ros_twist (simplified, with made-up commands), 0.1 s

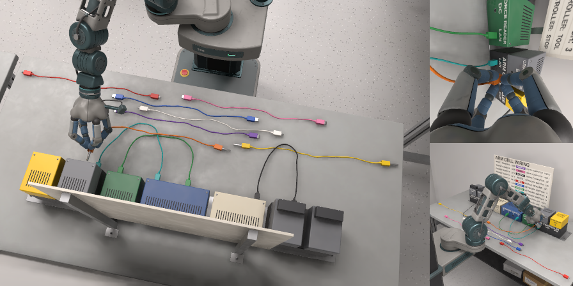R 602 -280 123, 71 -1 -71, 49 -71 50, 11, tips 0 -21 156, 11 0 151, 0 10 151, -21 0 156. Base. Camera 927 152 1248, -33 -5 -94, -17 98 1

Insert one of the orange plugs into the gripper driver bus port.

twist: {linear: {x: 0.027, y: -0.001, z: 0.002}, angular: {x: -0.02, y: 0.06, z: -0.01}}
gripper: {position: 0.000}
thumb: {thumb_x: 0.000, thumb_y: 0.000, thumb_z: 0.000}
index: {index_x: 0.000, index_y: 0.000, index_z: 0.000}
middle: {middle_x: 0.000, middle_y: 0.000, middle_z: 0.000}
ring: {ring_x: 0.000, ring_y: 0.000, ring_z: 0.000}
cmd_vel: {linear: {x: 0.000, y: 0.000}, angular: {z: 0.00}}
